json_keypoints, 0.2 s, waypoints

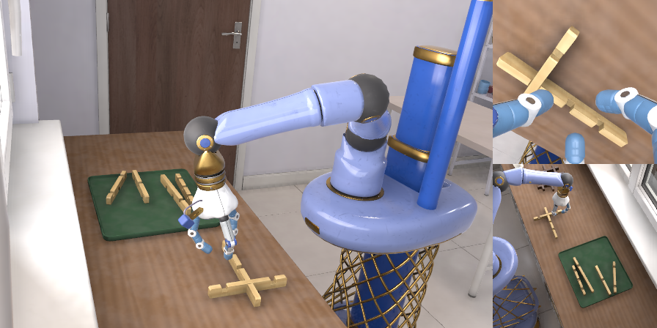R 544 121 873, -20 7 -98, -6 -100 -6, 41, tips 0 -29 146, 25 15 146, -25 14 146. Base. Camera 980 856 1436, -50 -77 -40, -86 51 10
{"arm": {"points": [567.6, 112.6, 990.3, 545.7, 151.8, 874.8, 542.1, 90.6, 871.1], "thumb": [0.0, -29.1, 146.4], "index": [24.5, 14.5, 146.3], "middle": [-24.6, 14.4, 146.3]}, "base": [0.0, 0.0, 0.000]}

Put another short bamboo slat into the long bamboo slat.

{"arm": {"points": [574.9, 66.0, 995.1, 554.2, 104.3, 878.3, 559.9, 37.1, 874.8], "thumb": [0.0, -31.5, 146.2], "index": [27.2, 15.8, 146.3], "middle": [-28.0, 15.8, 146.3]}}
